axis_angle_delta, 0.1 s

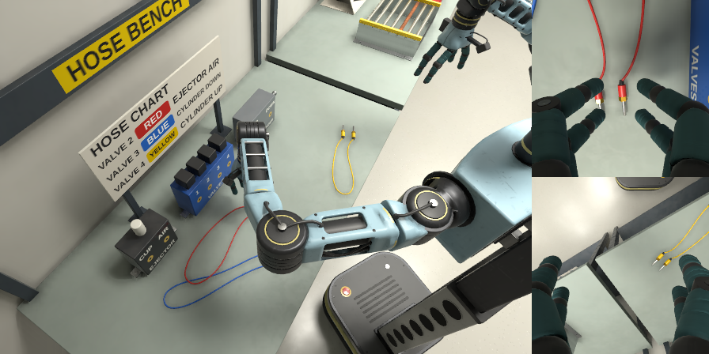R 404 -177 315, 0 0 -100, 0 100 0, 112, tips 19 -66 131, 19 66 131, -19 66 131, -19 -66 131. L 429 447 90, -7 15 -99, 93 36 -1, 32, tips 19 24 131, 19 -24 131, -19 -24 131, -19 24 131. Base. Camera -44 647 913, 49 -28 -82, -48 -87 1

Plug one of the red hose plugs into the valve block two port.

right position: 0.0 0.0 0.0
left position: -0.2 0.6 -3.2; rotation: 0.16 0.00 0.99 6.6; gripper: 3.2; thumb: 0.0 0.0 0.0; index: 0.0 0.0 0.0; middle: 0.0 0.0 0.0; ring: 0.0 0.0 0.0
base: 0.0 0.0 0.0
